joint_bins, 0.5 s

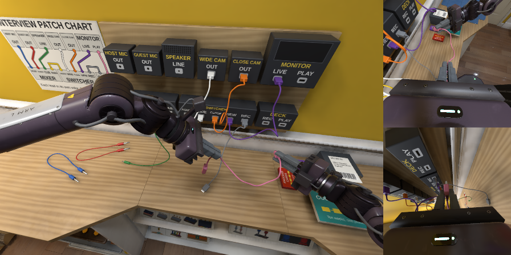R joints 65 102 -115 121 30 20 -10, 454 -310 200, 82 56 -14, -24 11 -96, 11. L joints 89 39 -80 118 -51 12 84, 406 -81 294, -1 -74 -67, -100 1 0, 2. Torso joints 743. Base. Head -2 44. Camera 136 -5 657, 72 -3 -70, -4 -100 0

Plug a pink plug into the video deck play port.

134 109 132 90 155 150 122 0 123 119 117 121 137 121 120 0 128 128 128 128 128 128
